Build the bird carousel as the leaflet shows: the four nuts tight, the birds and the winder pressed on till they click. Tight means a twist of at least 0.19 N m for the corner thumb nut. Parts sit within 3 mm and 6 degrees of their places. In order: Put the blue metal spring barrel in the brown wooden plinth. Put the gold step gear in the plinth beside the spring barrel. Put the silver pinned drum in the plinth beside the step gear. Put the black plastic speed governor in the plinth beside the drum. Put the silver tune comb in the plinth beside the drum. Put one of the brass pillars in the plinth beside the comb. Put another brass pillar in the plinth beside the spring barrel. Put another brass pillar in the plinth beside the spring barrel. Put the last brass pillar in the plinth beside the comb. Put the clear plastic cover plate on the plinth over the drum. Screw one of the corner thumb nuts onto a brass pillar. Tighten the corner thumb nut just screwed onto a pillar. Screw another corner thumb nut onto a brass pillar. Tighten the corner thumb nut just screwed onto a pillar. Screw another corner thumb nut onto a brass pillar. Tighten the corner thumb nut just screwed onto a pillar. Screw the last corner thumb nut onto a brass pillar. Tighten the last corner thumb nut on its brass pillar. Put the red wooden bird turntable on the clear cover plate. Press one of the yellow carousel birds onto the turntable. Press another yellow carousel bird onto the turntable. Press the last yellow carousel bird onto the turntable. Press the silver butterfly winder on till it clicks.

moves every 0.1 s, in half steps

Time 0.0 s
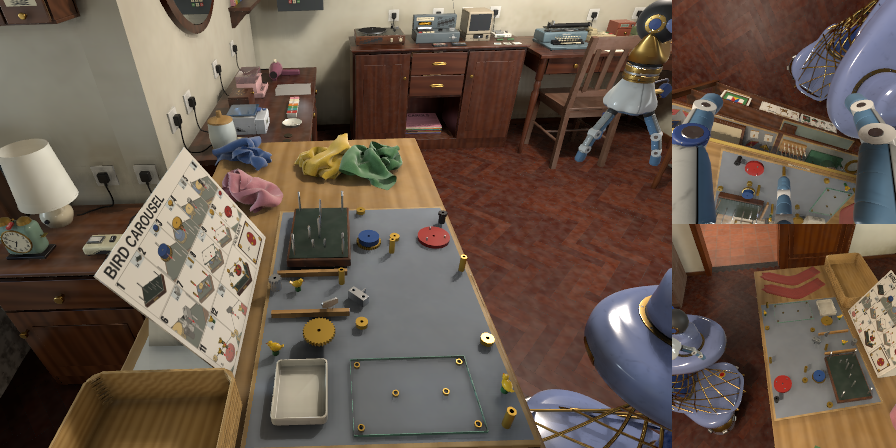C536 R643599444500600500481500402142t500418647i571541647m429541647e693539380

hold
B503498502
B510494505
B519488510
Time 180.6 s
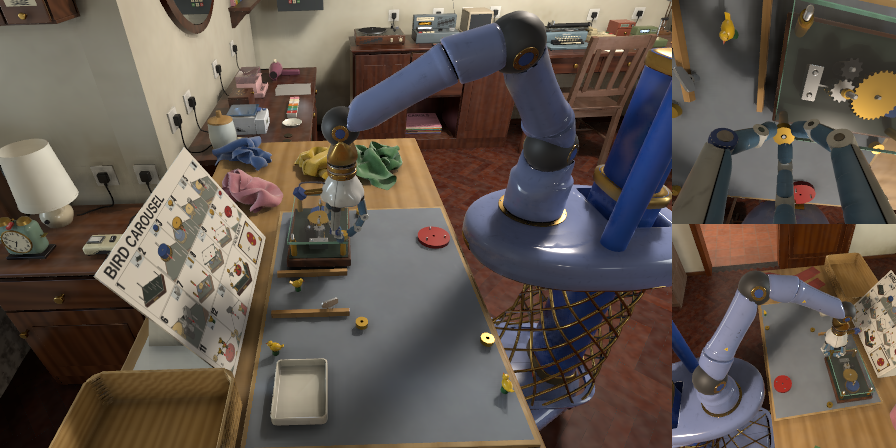C536 R497637427500600500539500592017t500483645i515508646m488509645e570540425

R500498500500526500500t500514493i480489488m515488490
R500498500500528500500m515487490
R500498500500528500500t500516492i476489486m517485488
R500498500500526500500t500519490i472489483m519482485
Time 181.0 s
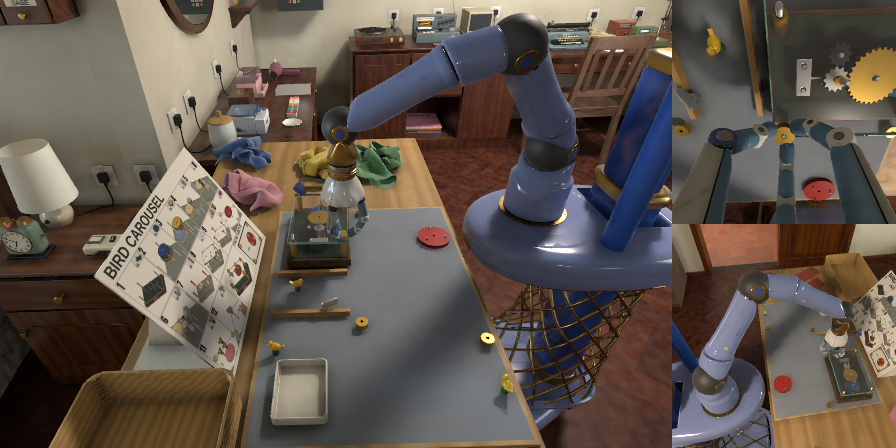C536 R497637427500600500556500583018t500483645i517506646m489511645e570540424

R500498500500526500500t500521489i470488481m520480483
R498498500500524500500i469489480m519479483
R498498500500516500500i469490480m518478483
Ri468491481m517477484
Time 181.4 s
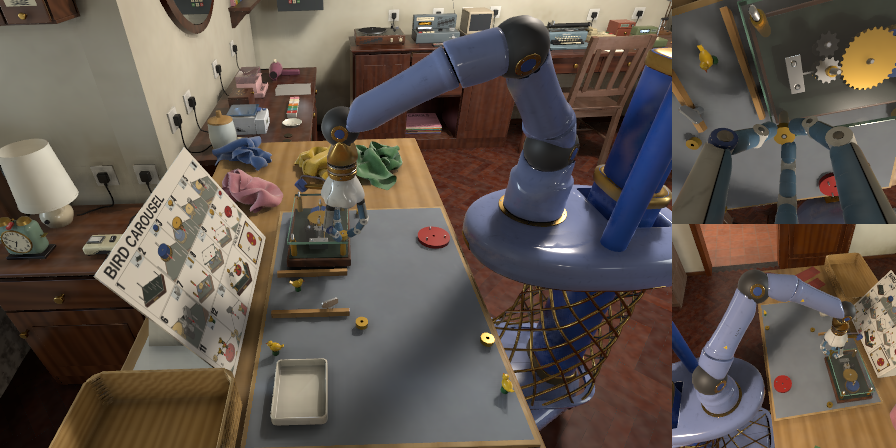C536 R497637427500600500569500573017t500483645i517505646m491512645e570541423

hold
Rt501520489i468492481m516475484
R498498502500504500500
R498498502500510500500t501520489i468494481m515474484
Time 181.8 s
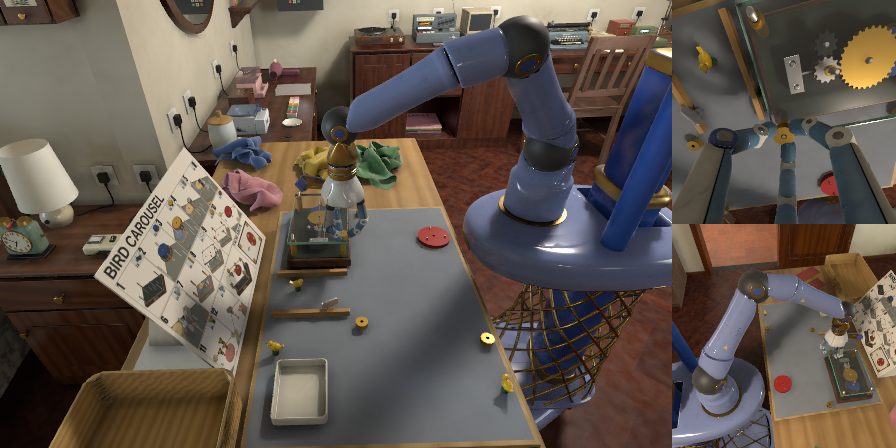C536 R497637427500600500570500572017t500483645i517505646m490512645e570541423

R498498502500516500500
R500498502500520500500t501520490i469494482m515473484
R500500500500520500500t501520489m515473483
R498500500500514500500
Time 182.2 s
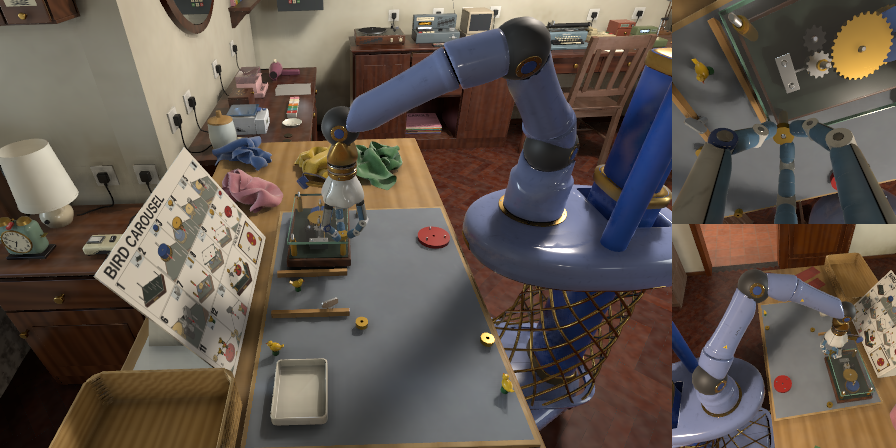C536 R497637427500600500578500562017t500482646i515507646m489511645e570541422

Rt501520489i470493483m514473484
hold
Rt501519489i471494483m513472484
Rt501515493i480492489m513480488
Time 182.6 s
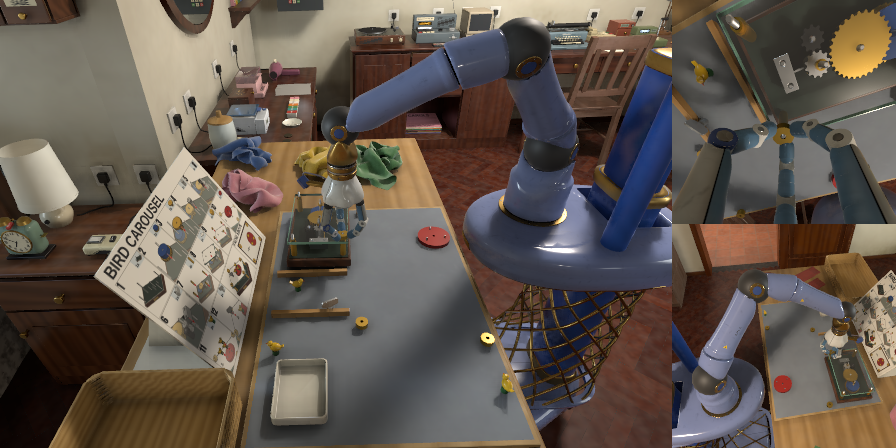C536 R497637427500600500579500562017t500482646i514508646m489510645e570541422

Rt500505498i492498497m505494497
Rt500499500i501500500m500501500
R498500500i501500500m499501500
Rt500498500i501501500m498500500
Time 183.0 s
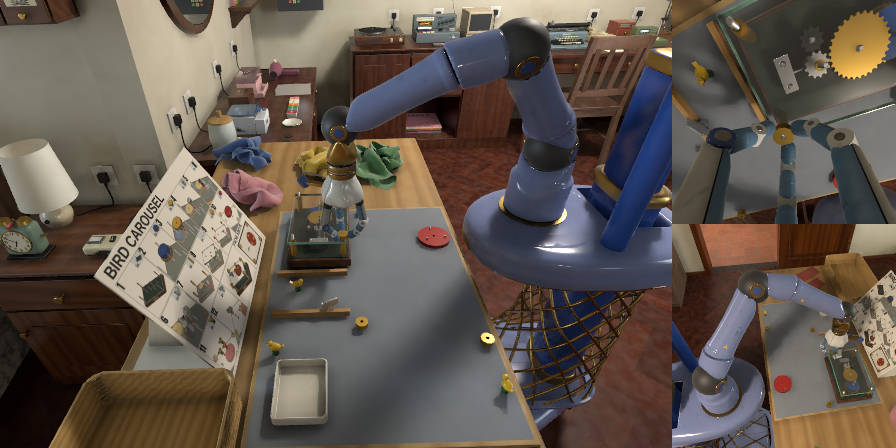C536 R496637427500600500579500561022t500480646i517508646m487513646e570541422

Rt500498500i502501500m498499500
Rt500495500i505503500m494501500
Rt500495500i505503500m491500500
Rt500497500i504503500m491500500
Rm495500500
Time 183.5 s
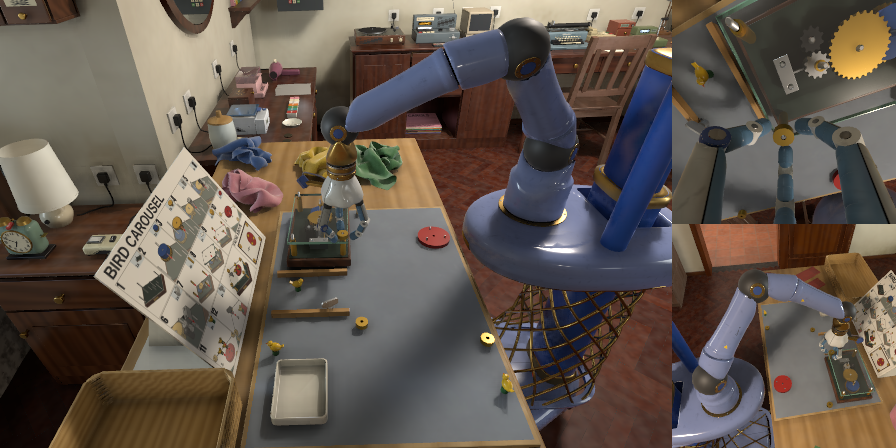C536 R496637427500600500579500561033t500475646i521511646m480513646e570541422

R502496500
R502486500i500501500
R500470500
R500450502
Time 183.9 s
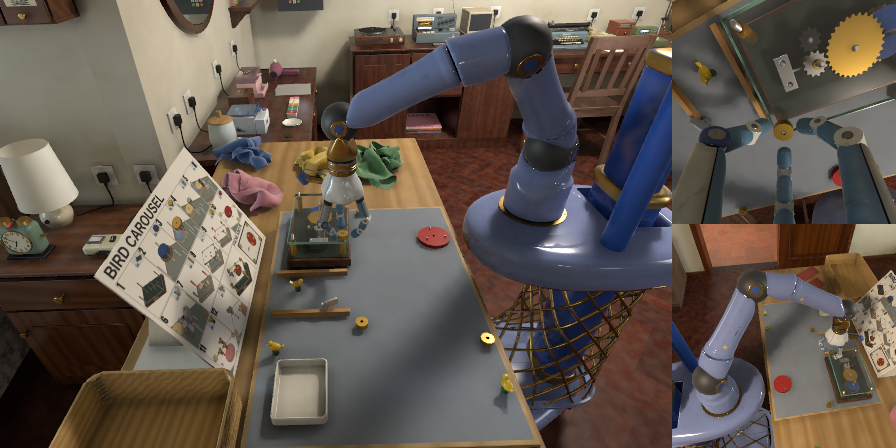C536 R497634427500600500579500561035t500475646i522512646m478513646e571540422

R501432504
R501426504
R498430502
R498444500
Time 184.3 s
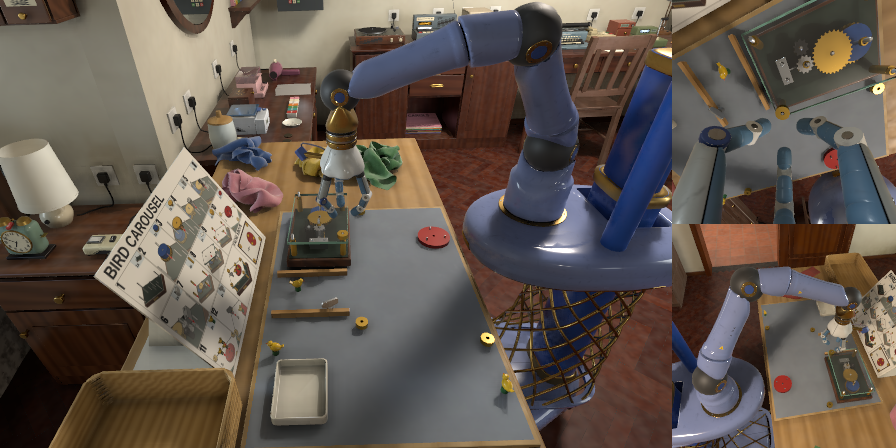C536 R497619428500600500579500561035t500475646i522512646m478513646e575536425

R500464500
R500484500
hold
R500500500
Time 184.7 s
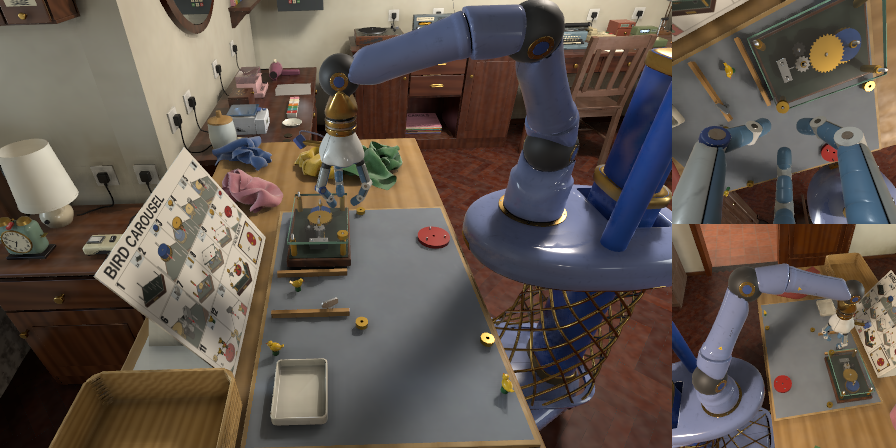C536 R497614428500600500579500561035t500475646i522512646m478513646e576535426

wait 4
R500502500
hold
R500500500
hold
hold
R500500502
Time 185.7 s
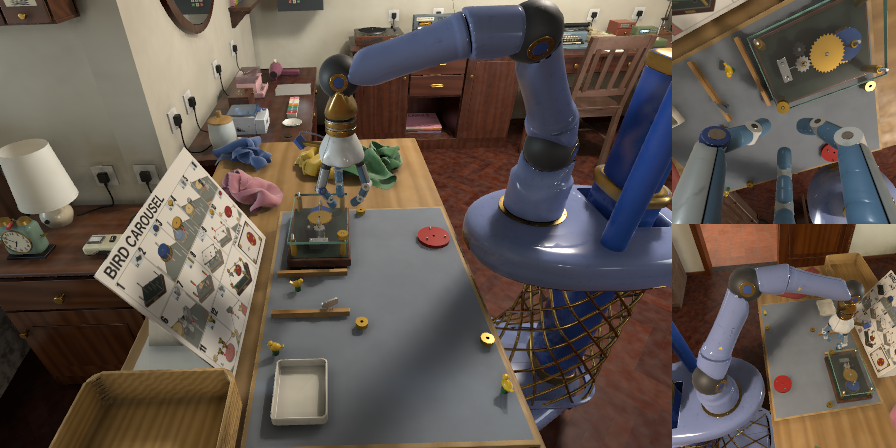C536 R497615428500600500579500561035t500475646i522512646m478513646e576535426

R500502514
R501506534498502498500e495496519
R505510558497504496500e490490540
R510512575497504494500e491486556
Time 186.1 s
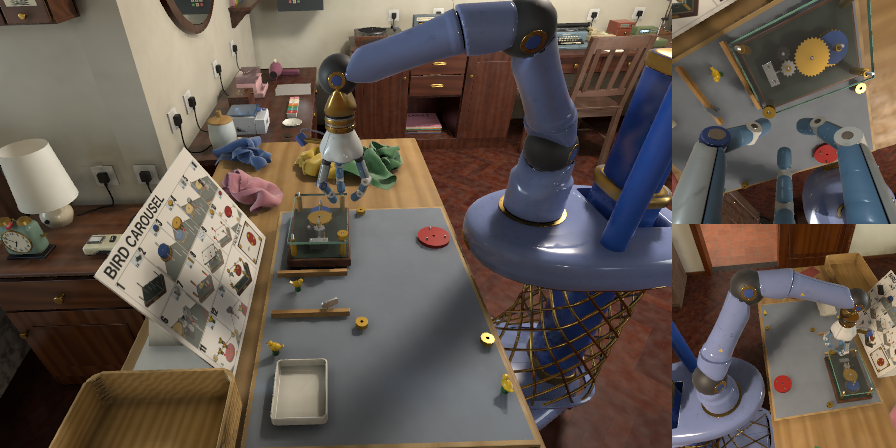C536 R497616437502600499580499560035t500475646i522512646m478513646e575534430

R514510589497502494500e495482568
R517506596497502496500e502480573
R524502599e510478575
R529498595498500500500e520478574
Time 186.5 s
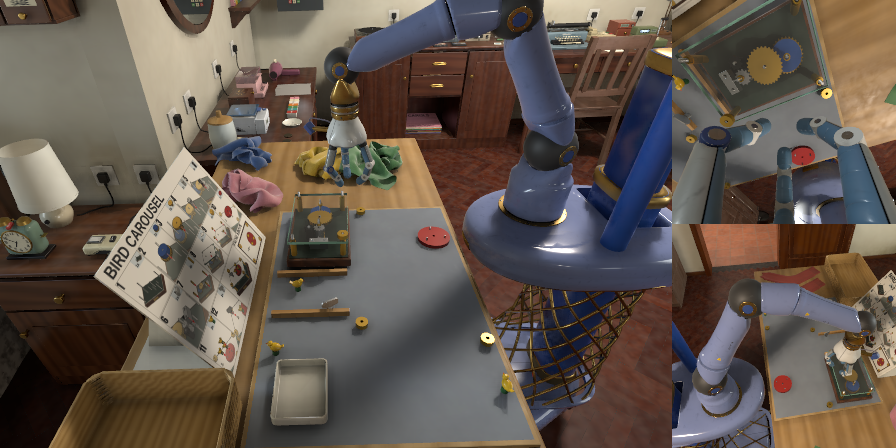C536 R502618457504600497581499559035t500475646i522512646m478513646e575530446

R530492586501498504500e527480567
R529490580503496504500e531482556
R527488569505496503500e529486544
R522490551505498503500e527488532
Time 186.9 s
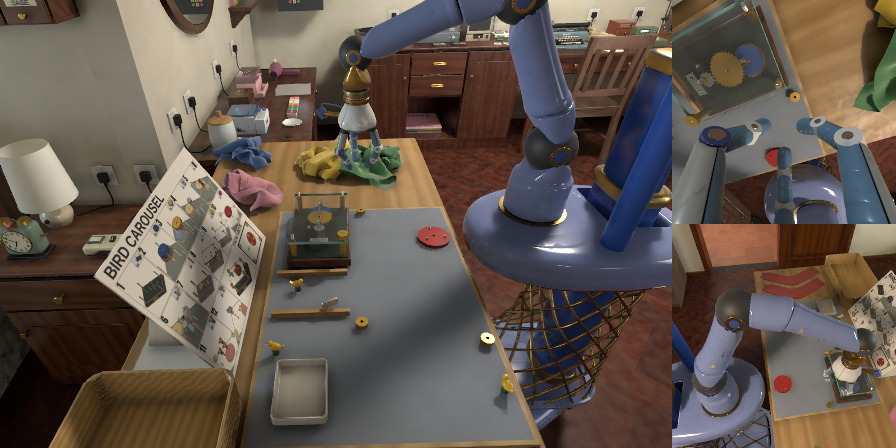C536 R508616474501600498580500561035t500475646i522512646m478513646e581526458

R516492538505498503500e522490523
R510494523
hold
hold
R500498500
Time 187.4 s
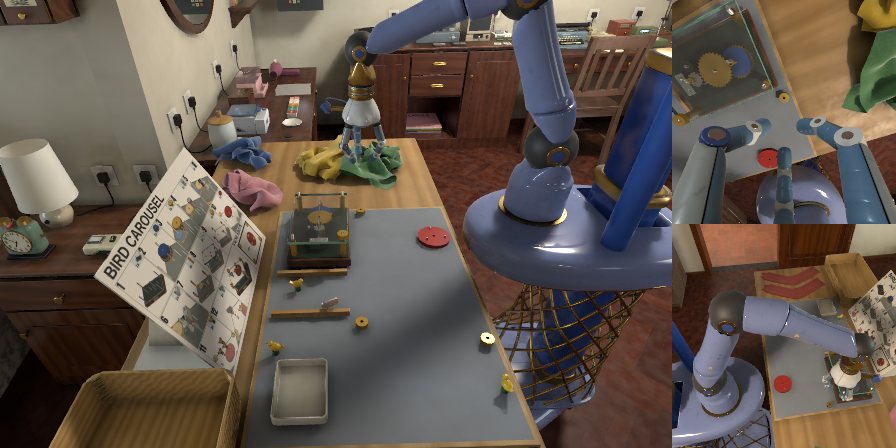C536 R510615478500600500579500561035t500475646i522512646m478513646e584525461

hold
R500502500500498500500t500499500i501501500m499500500
R500514500500482500500
R500530500500464500500t500497500i502501500m498501500
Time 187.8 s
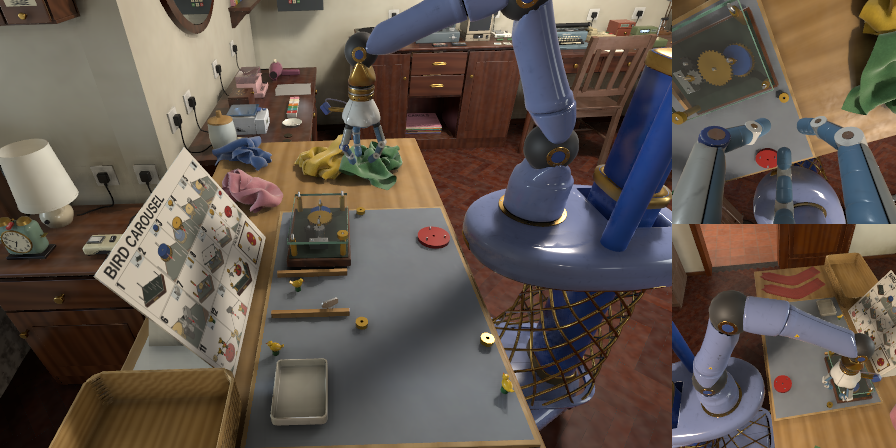C536 R510616478500600500575500566036t500474646i522513646m477513646e584525461

R500558502500452500500
R501586504500444500500i502501500m498501500
R498596502500448502500t500499500i502501500
R500592500500458502500
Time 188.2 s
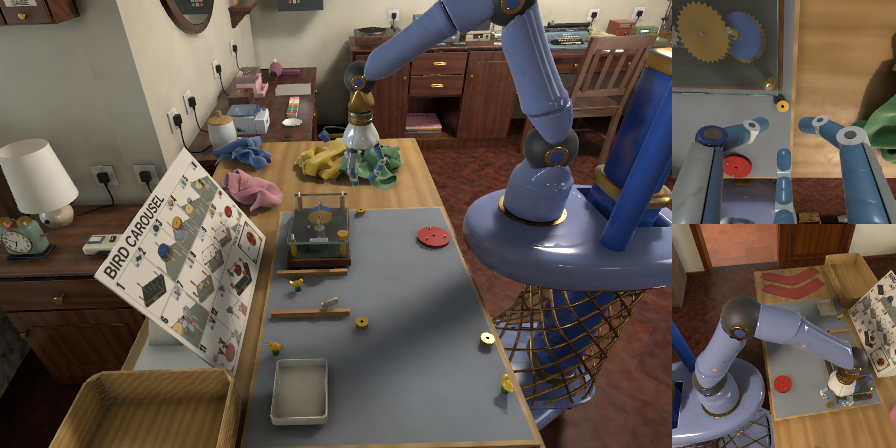C536 R509633478500600500546500589040t500472646i524514646m475514646e578528464

R502572500500474500500
R502548500500488500500
R502524500
hold
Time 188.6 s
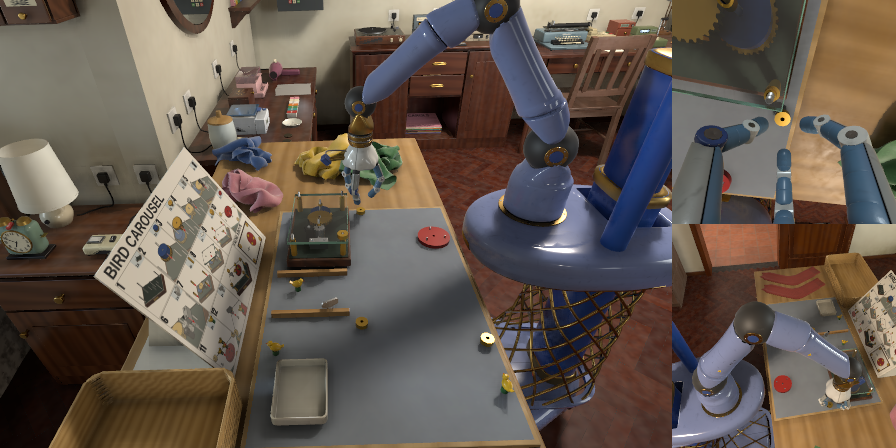C536 R510644478501600500534500594041t500471646i525514646m475514646e572531465

R500500500
hold
hold
R502514498
R502530498
